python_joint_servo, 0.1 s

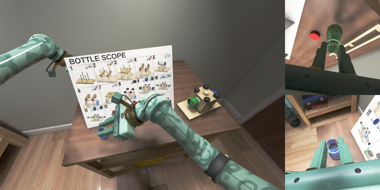R joints 45 3 -50 115 88 -90 0, 372 154 861, -14 85 -50, 99 16 -1, 23. L joints 94 50 -76 68 122 -82 -16, 678 331 852, 29 -38 -88, 80 60 1, 23. Torso joints 191. Base. Head 3 48. Camera 214 4 1222, 67 3 -74, 5 -100 0
right.servo_j([0.793, 0.060, -0.867, 2.002, 1.536, -1.563, -0.002])
right.gripper.move(0.023)
left.servo_j([1.638, 0.878, -1.322, 1.189, 2.127, -1.432, -0.273])
left.gripper.move(0.023)
torso.move(0.191)
base.move(0.000, 0.000, 0.000)
head.move(0.052, 0.833)

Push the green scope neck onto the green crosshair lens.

right.servo_j([0.793, 0.060, -0.869, 2.007, 1.529, -1.563, -0.003])
right.gripper.move(0.021)
left.servo_j([1.650, 0.881, -1.319, 1.193, 2.135, -1.450, -0.259])
left.gripper.move(0.021)
